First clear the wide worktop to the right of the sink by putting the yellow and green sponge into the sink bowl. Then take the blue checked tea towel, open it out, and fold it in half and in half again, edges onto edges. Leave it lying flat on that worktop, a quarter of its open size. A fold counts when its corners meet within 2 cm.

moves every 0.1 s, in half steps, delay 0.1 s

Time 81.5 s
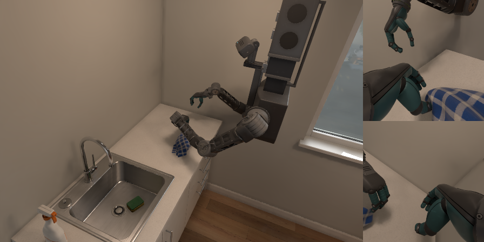C534 R544739667484598507410482539041t515519624i521574625m504575625r488575622e650744659 L525766633510597524461526412041t515481624i521425625m504425625r487428622e554732526

L459468416493492502500
L454490404491490501500
L453498404491490501500
L451502403491492503500
L451504403489492503500
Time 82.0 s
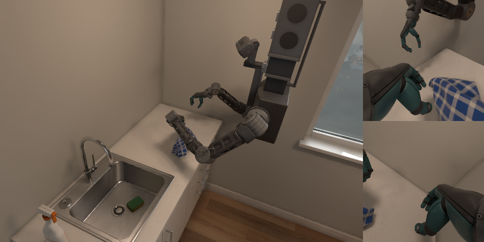C534 R544739667484598507410482539041t515519624i521574625m504575625r488575622e650744659 L513757608507598518468519407041t515481624i521425626m504425625r488425622e550731506

L451502403489492501500
L453502404491492501500
L451502403491490503500
L451502403491490503500
L452502405491492501500
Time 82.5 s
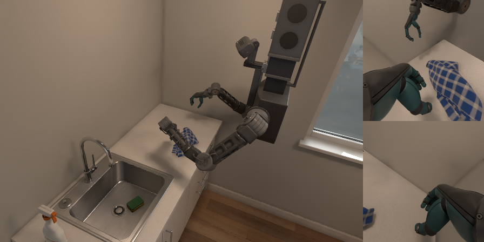C534 R544739667484598507410482539041t515519624i521574625m504575625r488575622e650744659 L500758582503600509475510404041t515481624i521425626m504425625r488425622e549728490

L452504405491492501500
L451502403491490503500
L452502405491490503500
L461502423493492502500
L473502445494496500500
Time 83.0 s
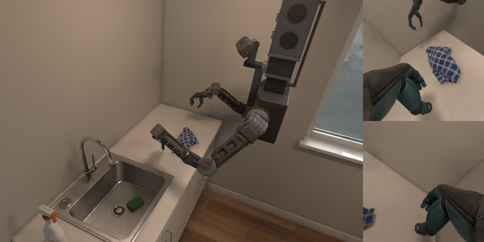C534 R544739667484598507410482539041t515519624i521574625m504575625r488575622e650744659 L487759556500600502484502401041t515481624i521425626m504425625r488425622e549723478

L486502472
hold
L500500500
hold
R499500496500498500500t500505500i500496500m500495500r500495500
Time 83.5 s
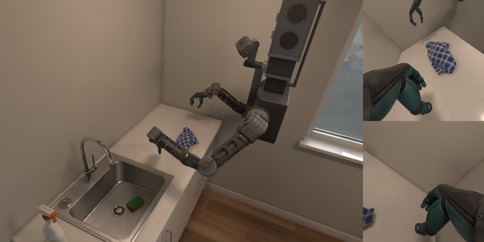C534 R544739667484598507410482539041t515519624i521574625m504575625r488575622e650744659 L484759551500600500485500401041t515481624i521425626m504425625r488425622e549722477

R496504478501490498500
R491510453499482497500t500505500i500496500m500495500r500495500
R486516431499472497500t500504500i500496500m500495500r500495500
R483518415499466496500t500504500i500496500m500495500r500496500
R482518409501464496500t499500500i501500500m500499500r500497500
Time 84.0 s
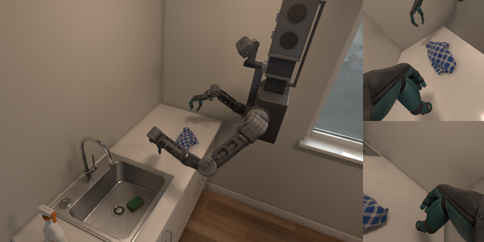C534 R541742653485599504404485521026t515526624i521568625m504567625r488567622e649745658 L485759551500600500485500401041t515481624i521425626m504425625r488425622e549722477

R482518409501462498500t500508498i500496499m500498499
R482520409499462497500t500501500i500498500m500499500
R482520409499464497500t501506499i499496500m500497500
R483518407499464497500t501511497i500494499m500496499
R483518407499462496500t500498501i500501500m500501500
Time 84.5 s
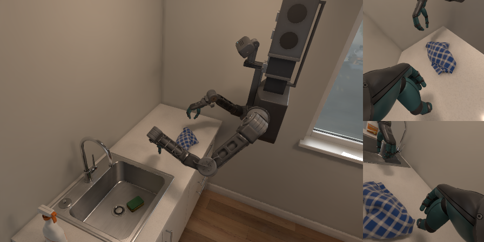C534 R536747628487599500402487488015t516534623i521563625m504564625r488566622e642745655 L484759551500600500485500401041t515481624i521425626m504425625r488425622e549722477

R482518409499462496500i500502501
R482518409499464497500
R482520409499464497500
R480522410499462496500
R477524413501462496500
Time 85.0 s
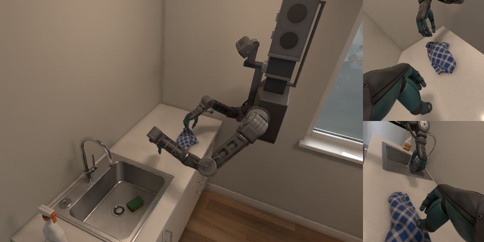C534 R532752606491600496410491458022t515528625i521565626m504566625r488566622e634745651 L485759551500600500485500401041t515481624i521425626m504425625r488425622e549722477

R476528417501464496500e450486485
R476532423501464496500e442472503
R474534429503464497500e436462511
R471536432506464495500e437466493
R470540434504464495500
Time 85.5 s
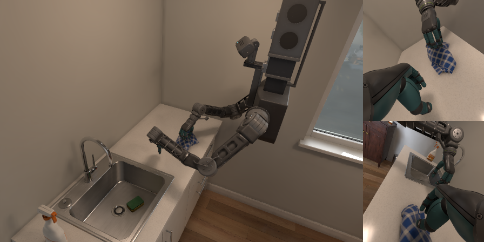C534 R526760585497600497429496429022t515528625i521565626m504566625r488566622e619739649 L484759551500600500485500401041t515481624i521425626m504425625r488425622e549722477

R474544442504468495500
R480546456503472497500
R488546471
R494544486500496500500
R500544494
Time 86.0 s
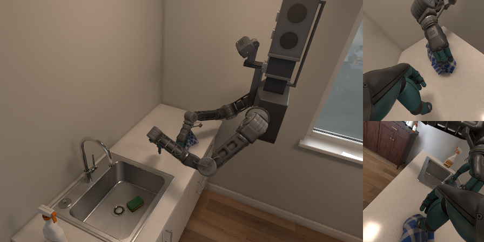C534 R520773572501600500447500415022t515528625i521565626m504566625r488566622e607735640 L484759551500600500485500401041t515481624i521425626m504425625r488425622e549722477

R501542498
R500536500
R500526500
R500514500
hold
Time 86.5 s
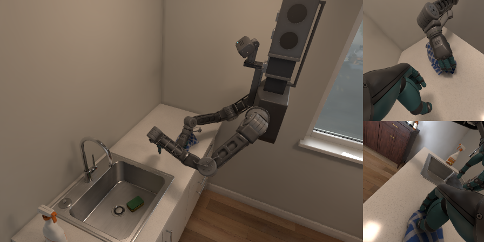C534 R520781572501600500447500415022t515528625i521565626m504566625r488566622e608736638 L484759551500600500485500401041t515481624i521425626m504425625r488425622e549722477

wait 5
R500502500
Rt500500499
hold
R500502500
Rt500499500
R500502500
hold
Rt500500501
hold
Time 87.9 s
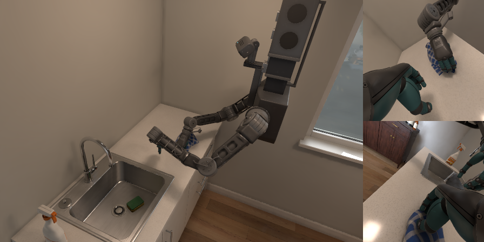C534 R520782572501600500447500415022t515528624i521565626m504566625r488566622e609736638 L484759551500600500485500401041t515481624i521425626m504425625r488425622e549722477

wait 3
Rt500499500
R500502500
hold
hold
R502504501
hold
hold
R500500500
hold
hold
R500502500503500499500
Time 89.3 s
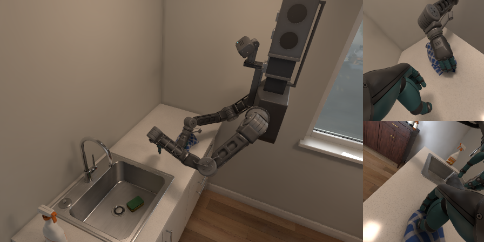C534 R520782572501600500447500415022t515528624i521565626m504566625r488566622e609736638 L484759551500600500485500401041t515481624i521425626m504425625r488425622e549722477

R498506499505498497500
R499506497506498495500
R501504498503500497500
hold
hold
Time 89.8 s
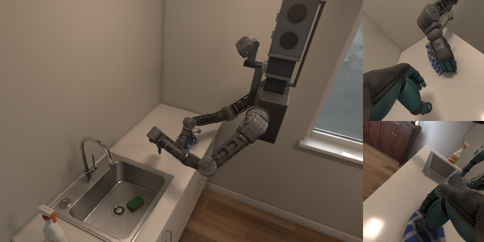C534 R520783572503600503447504415023t515528624i521565626m504566625r488566622e607735637 L484759551500600500485500401041t515481624i521425626m504425625r488425622e549722477

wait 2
Rt500505500i500494500m500495500r500495500
hold
R500502500t500505500i500493500m500495500r500495500
Rt500505500i500493500m500495500r500495500
R500502500t500506500i500493500m500495500r500495500
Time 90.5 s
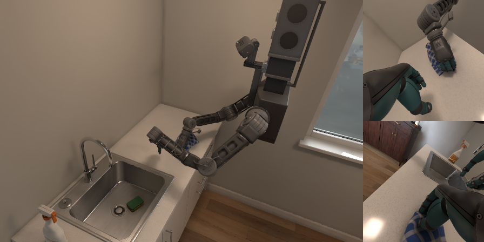C534 R520783572503600503447504415012t515532625i521557626m504560625r488560622e607735637 L484759551500600500485500401041t515481624i521425626m504425625r488425622e549722477

R500502500t500506500i500492499m500495500r500494500
Rt501506500i500492499m500495500r500494500
Rt501507499i500493498m500494499r500494500
R502504501t500508499m500494499r500494500
Rt500505499i500498499m500495500r500494500
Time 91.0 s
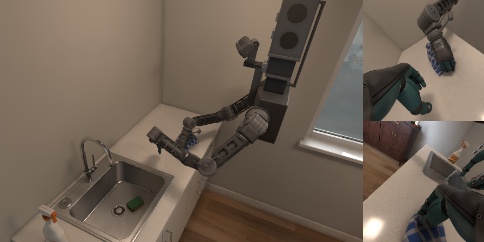C534 R520783572503600503447504415000t515536626i521550626m504553625r487551622e607735637 L484759551500600500485500401041t515481624i521425626m504425625r488425622e549722477

R502502501t500504499m500495500
Rt501507498i500497499m500499499
Rt501516495i499493497m500497497
Rt502524492i498488496m501495497
R500504500t503529489i498485494m501492496
hold
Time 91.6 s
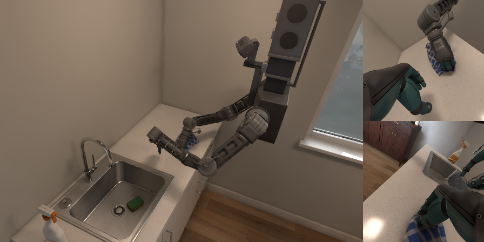C534 R520783572503600503447504415000t514536626i521550625m504551625r487547622e607735637 L484759551500600500485500401041t515481624i521425626m504425625r488425622e549722477

R500502500
hold
hold
R503488505
R505472512
R506460521
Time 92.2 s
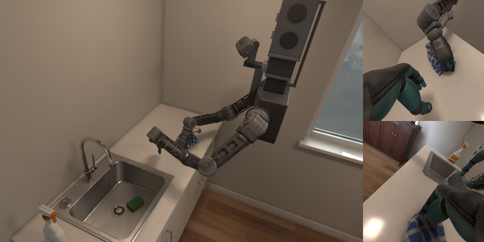C534 R521782573503600503447504415000t513538625i518551626m504551625r488547622e607735637 L484759551500600500485500401041t515481624i521425626m504425625r488425622e549722477

R510456528
R514456542503506499500
R521458555503514499500
R525464562503516497500
R528468565505516497500
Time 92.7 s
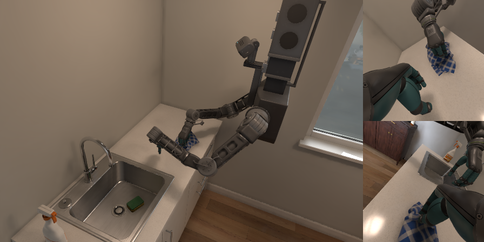C534 R526770586504600505441506420000t513538625i518551626m504551625r488547622e612735648 L485759551500600500485500401041t515481624i521425626m504425625r488425622e549722477

R526470565505516497500
R526472565503516497500
R521478553503512497500
R513484538503508497500
R507492519
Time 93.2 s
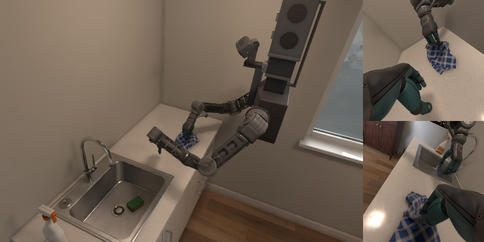C534 R531763600506600507432509427000t513538625i518551626m504551625r488547622e619735657 L485759551500600500485500401041t515481624i521425626m504425625r488425622e549722477

R502496507
hold
hold
L523506513502496501500t500494500i500506500m500505500r500506500
L548512528502494501500
